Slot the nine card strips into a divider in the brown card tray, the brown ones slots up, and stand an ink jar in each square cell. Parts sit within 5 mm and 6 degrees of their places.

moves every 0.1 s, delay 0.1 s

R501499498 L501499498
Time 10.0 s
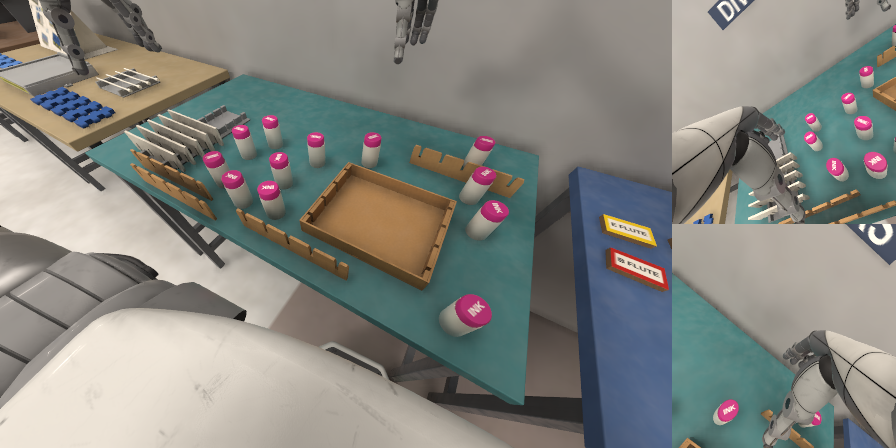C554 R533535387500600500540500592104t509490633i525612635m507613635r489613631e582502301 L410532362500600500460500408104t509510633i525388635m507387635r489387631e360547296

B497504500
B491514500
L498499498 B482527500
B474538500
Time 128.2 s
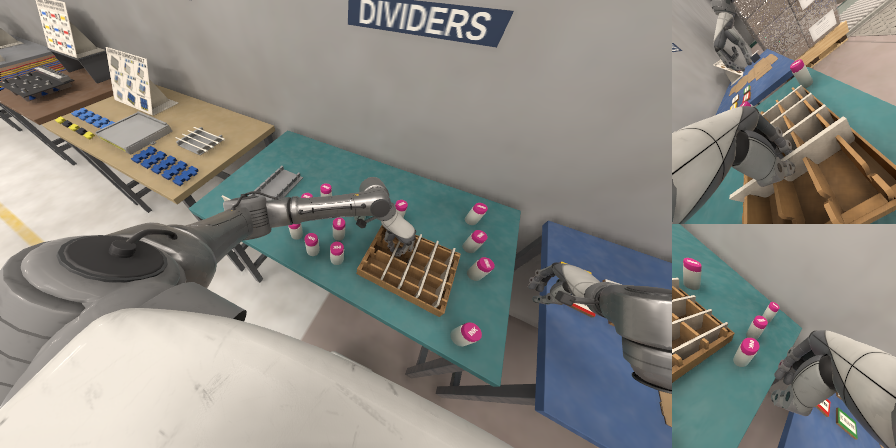C553 R629640301500600500540500592016t516535634i526567635m507567635r489544571e654534218 L551664346505600498413505549001t517459634i526442636m507441635r489453560e445610336

L498504499t497486495
L498502499t497486495
Lt497486495
Lt497486495
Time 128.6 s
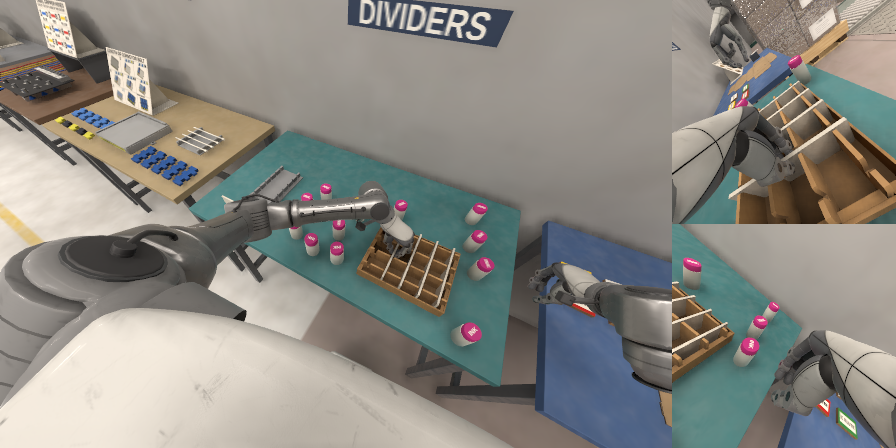C553 R629640301500600500540500592016t516535634i526567635m507567635r489544571e654534218 L550668346505600498413505549001t517459634i526442636m507441635r489453560e445611335

Lt497486495
Lt497486495
R498500504t499496500i500503500m500503500 Lt498492497i499504498m500503498
R495504514500497500500t499493500i500507500m500506500 L499501499t500499500i500501500m500501500
R491509527500494500500t498490500i500510500m500509500 Lt500501500i500499500m500499500
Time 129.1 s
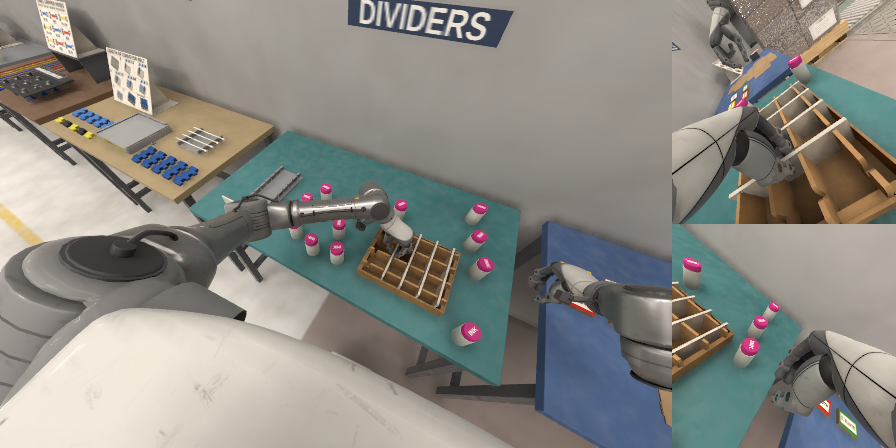C553 R629640303499600500540500592020t516533634i526568635m507569635r489544571e654534219 L550668346505600498413505549002t517459634i526441635m507441635r489453560e445611335

R488514539500491499500t498490500i500511500m500511501
R486517547500489499500t498489500i500511500m500511501 L498500500i500499500m500499500
R485518548500489499500t498490500i500510500m500510500e492517550 Lt500501500i500499500m500499500
R486515544501490500500e491514544 L499498499t499504500i500495500m500495500
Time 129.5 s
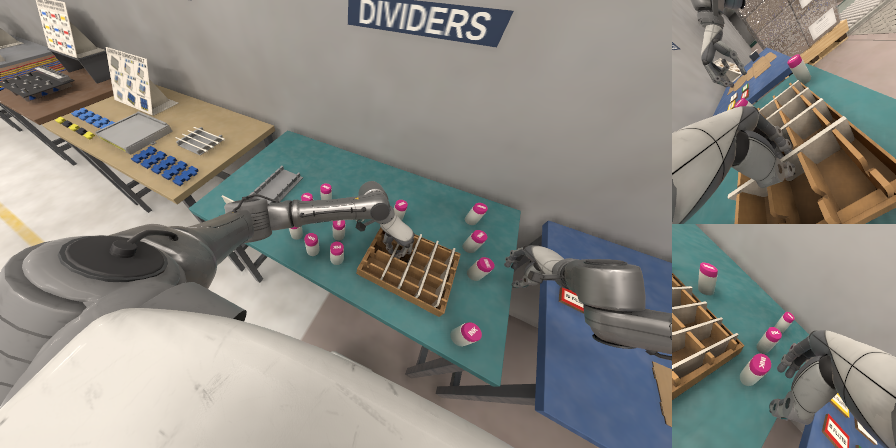C553 R625646316500600500529500596042t514522634i526580635m507580636r489544571e653539233 L550668346505600498413505549005t517461634i526440636m507440635r489453560e445611335

R489511533501492500500 L499497498t499508500i500491500m500491500r500502504
R493506521501495500500 L499492498t499506500r500501505
R496501509 L498482499t500503500m500496500r500501506
R498499502 L497473500500499500500r500501506
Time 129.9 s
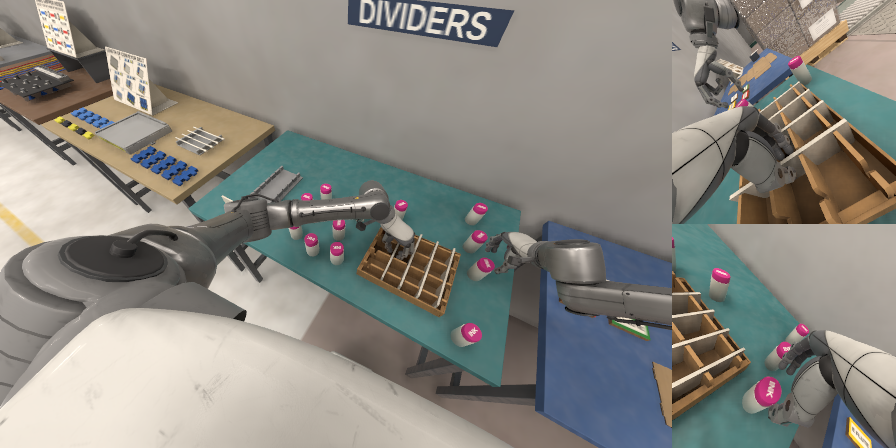C554 R621652331500600499517501598055t513515634i526586635m507586635r489544571e649544246 L550667345505600498413505549019t516467634i526432636m507432635r489455563e445610335

L492470502500498500500r500501505
L482473506500495500500r500502504
L466480512499490500500
L453487516499486500500
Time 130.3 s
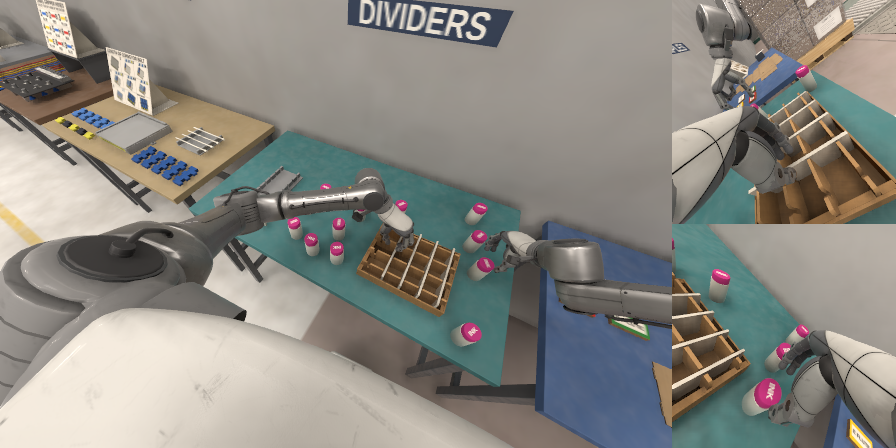C554 R620652332500600500517500599055t513515634i526586635m507586635r489544571e649544247 L547656347505600499411505546020t516468634i526431636m507431635r489456570e439607338

L446493518499484501500
L444495518499483501500
L444496519500482501500
L444497519500482501500
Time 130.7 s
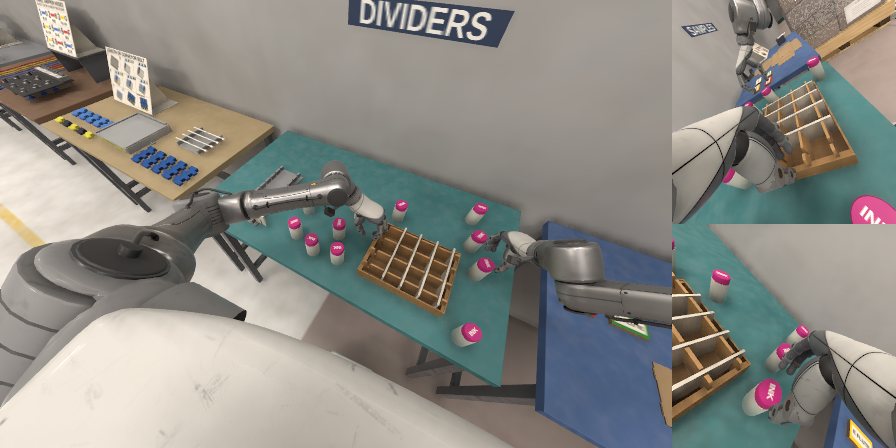C554 R621652332500600500517500599055t513515634i526586635m507586635r489544571e650544247 L527652354505600499403505526020t516468634i526431636m507431635r489457571e419605333

L444498519499483501500e455493479
L444500519499483501500e458492478
L444501519500483501500
L444501519500482501500
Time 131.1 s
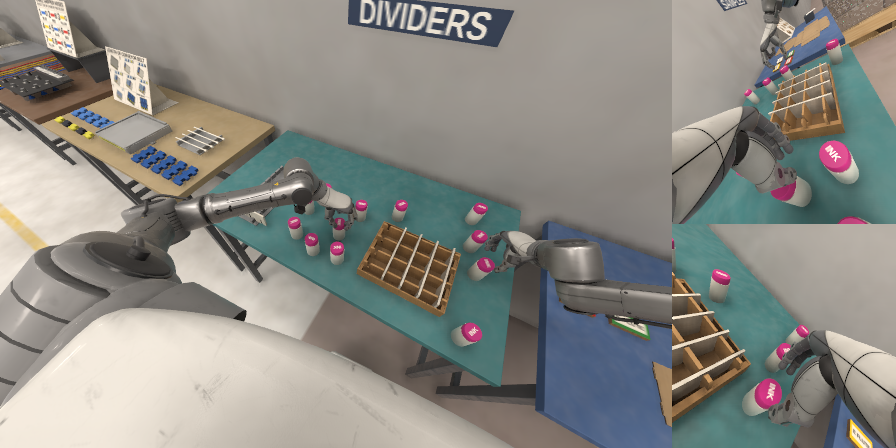C554 R621651332500600500517500599055t513515634i526586635m507586635r489544571e650544247 L501651363504600499400504497020t516468634i526431636m507431635r489457571e399601324

L444502519500482501500
L445502519500483501500
L445502518500483501500
L445501518500483501500
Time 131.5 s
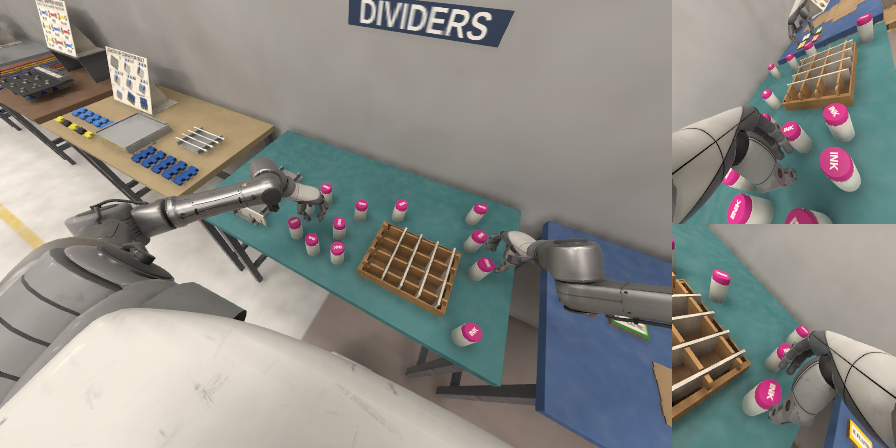C554 R621651332500600500517500599055t513515634i526586635m507586635r489544571e650544247 L478652371503600500404503472020t516468634i526431636m507431635r489457571e384595314

L445501518500483501500
L445502519500483501500
L445503519500482501500
L445503519500482502500
